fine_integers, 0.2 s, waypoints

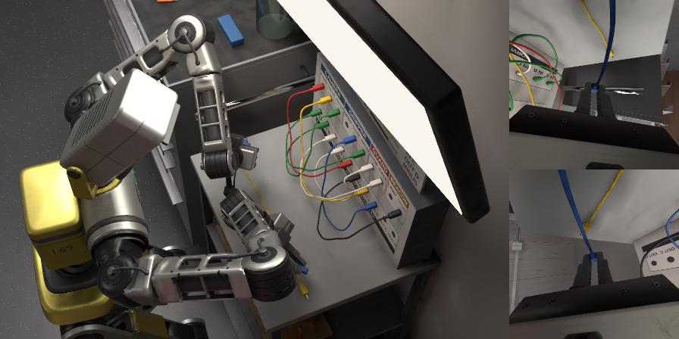R 420 -199 88, 52 -52 -67, 71 71 0, 12. L 383 129 134, 41 62 -67, -84 55 0, 12. Base. Camera 123 -915 1603, 15 54 -83, 96 -28 -1
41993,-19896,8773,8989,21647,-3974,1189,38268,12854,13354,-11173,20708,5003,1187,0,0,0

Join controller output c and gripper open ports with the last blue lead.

43133,-18109,10085,5615,22540,-2385,0,39645,8368,17626,-7807,21914,3492,0,67,9,-1
